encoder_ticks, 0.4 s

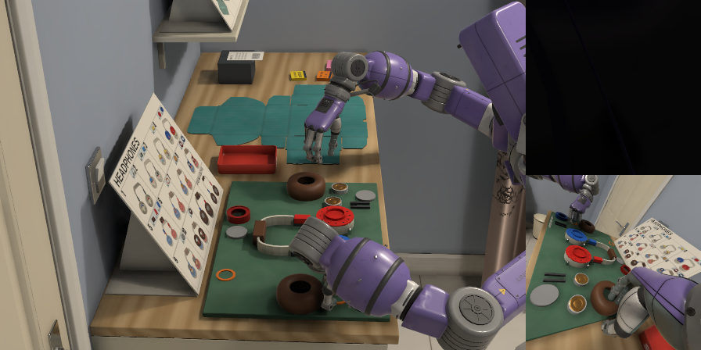R joints 116 64 -62 94 103 -76 -20, 545 -258 88, 3 3 -100, 63 77 4, 38, tips 15 20 124, 24 73 125, 6 73 126, -10 41 66. L joints 107 48 -59 81 114 -100 -80, 513 212 15, 7 -3 -100, 43 90 0, 21, tips 16 -21 107, 17 -70 108, 6 -44 69, -10 -41 61. Torso joints 358. Base. Camera 537 1467 988, 8 -87 -48, -100 -8 -3
3373,2771,1339,3115,3218,1181,1822,38,15,20,124,24,73,125,6,73,126,-10,41,66,3268,2599,1381,2969,3348,912,1142,21,16,-21,107,17,-70,108,6,-44,69,-10,-41,61,358,0,0,2048

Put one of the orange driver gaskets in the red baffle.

3373,2771,1339,3115,3218,1181,1822,37,15,20,124,24,72,125,6,73,126,-10,41,66,3276,2598,1385,2969,3351,904,1149,6,16,-24,106,17,-65,107,6,-44,65,-10,-41,58,358,0,0,2048
